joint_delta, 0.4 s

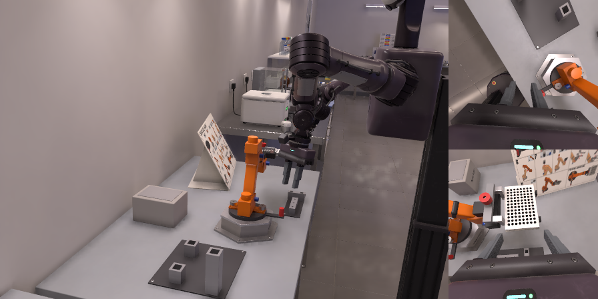R joints 83 71 -110 130 -38 -42 -55, 451 -206 1032, 58 10 -81, 10 -99 -5, 87. L joints 114 46 -131 135 -70 -10 53, 338 223 1043, 9 15 -98, 87 -50 0, 32. Torso joints 881. Base. Camera 98 1473 1525, 34 -90 -29, -93 -36 4

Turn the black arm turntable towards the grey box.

R506514505520483499510500 B500500500
